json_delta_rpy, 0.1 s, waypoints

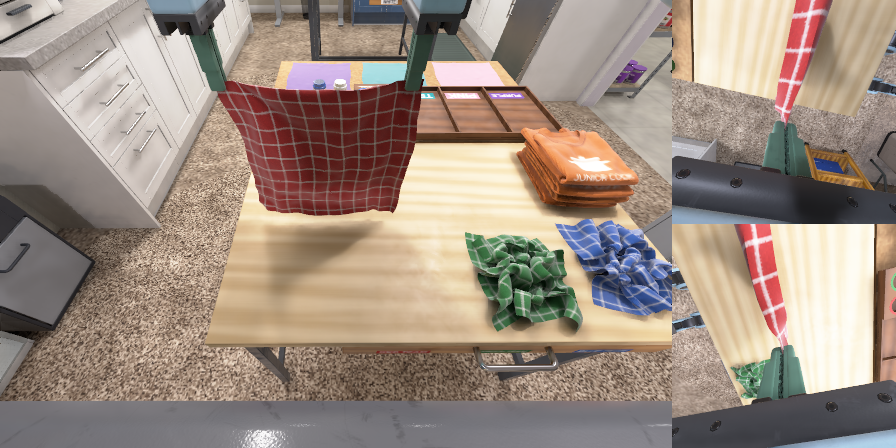R 610 -113 1083, -1 0 -100, 100 0 -1, 2. L 609 175 1083, -1 0 -100, -100 0 1, 2. Base. Head 0 53. Camera 199 0 1272, 61 0 -80, 0 -100 0

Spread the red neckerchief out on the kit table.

{"right": {"position": {"x": 14.9, "y": -1.0, "z": 2.0}, "rotation": {"roll": -0.3, "pitch": -0.8, "yaw": -0.1}, "grip": 0.00}, "left": {"position": {"x": 14.0, "y": -1.0, "z": 3.0}, "rotation": {"roll": 0.2, "pitch": -0.7, "yaw": -0.4}, "grip": 0.00}, "base": {"forward": -0.1, "left": -0.3, "turn_left": 0.0}, "head": {"pan": 0.0, "tilt": 0.3}}
